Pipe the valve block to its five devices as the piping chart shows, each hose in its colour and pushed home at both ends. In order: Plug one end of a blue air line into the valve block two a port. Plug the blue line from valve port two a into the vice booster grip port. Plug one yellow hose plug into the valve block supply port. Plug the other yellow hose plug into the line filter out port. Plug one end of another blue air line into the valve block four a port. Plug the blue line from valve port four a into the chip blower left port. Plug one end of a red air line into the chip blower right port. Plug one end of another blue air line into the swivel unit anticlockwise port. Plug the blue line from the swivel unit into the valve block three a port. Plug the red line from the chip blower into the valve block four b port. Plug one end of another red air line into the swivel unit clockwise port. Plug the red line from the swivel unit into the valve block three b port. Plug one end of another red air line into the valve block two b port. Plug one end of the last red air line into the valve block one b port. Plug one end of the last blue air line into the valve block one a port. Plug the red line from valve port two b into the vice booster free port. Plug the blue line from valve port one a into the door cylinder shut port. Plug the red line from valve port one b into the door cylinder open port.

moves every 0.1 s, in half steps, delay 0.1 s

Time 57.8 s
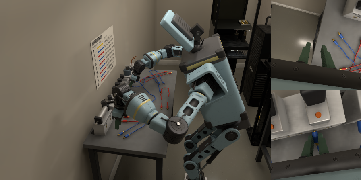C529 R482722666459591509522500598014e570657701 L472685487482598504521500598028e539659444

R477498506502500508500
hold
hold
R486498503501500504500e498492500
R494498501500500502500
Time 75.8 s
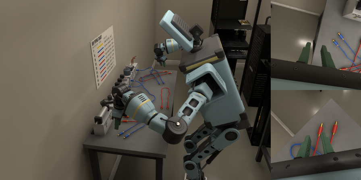C529 R565713752531591528567500425029e620646716 L471685488482598504521500598028e539659444

R513526501500554500500e471504501
R504524499500538498500e471506501
R500514500500524498500
R500504500500510500500
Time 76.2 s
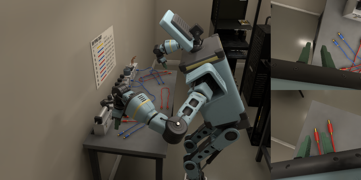C529 R569719752540591513532500405029e615647716 L471685488483598504521500598028e539659444

R500500500
hold
R500502500500500500500
hold
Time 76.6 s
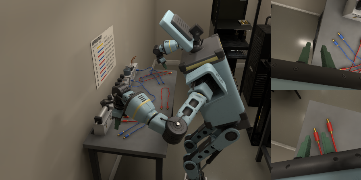C529 R569719752541591511528500404029e614647716 L471685488482598504521500598028e539659444

R500512500499496504500
R498524500497492507500
R500536502497492507500
R499544502497494507500
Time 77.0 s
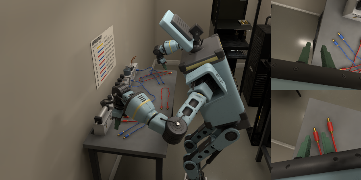C529 R569722752538592512530499405029e615647716 L471685488483598504521500598028e539659444

R498538500499496504500
R500526500500498502472
hold
R500504500
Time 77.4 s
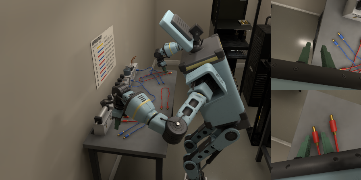C529 R569730752535593512534500406029e614649716 L471685488483598504521500598028e539659444

hold
hold
R499496504500496502500
R500484502500490502500
